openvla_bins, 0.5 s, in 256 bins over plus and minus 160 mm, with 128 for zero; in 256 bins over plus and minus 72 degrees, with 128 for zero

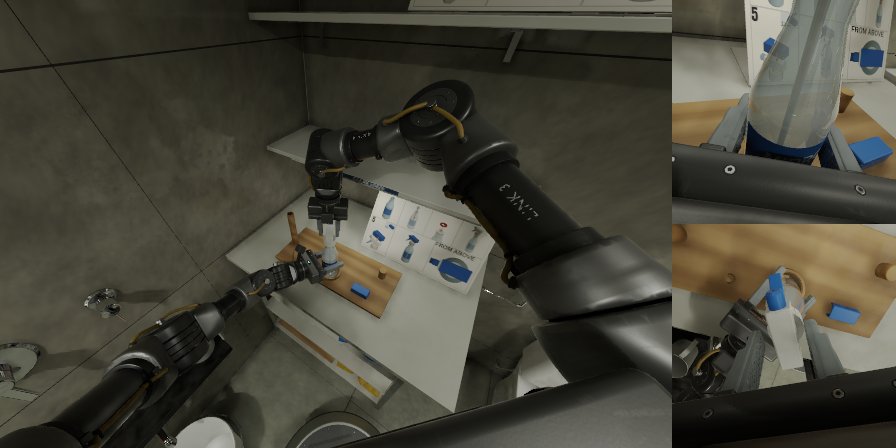R -21 25 704, 0 72 69, 100 4 -5, 40. L -2 123 807, 85 -22 47, 50 60 -62, 57. Base. Head -11 44. Camera 1589, 0 -72 -69

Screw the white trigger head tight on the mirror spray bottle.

128 128 128 128 128 128 0 128 128 128 128 128 128 110 128 128 128 128 128
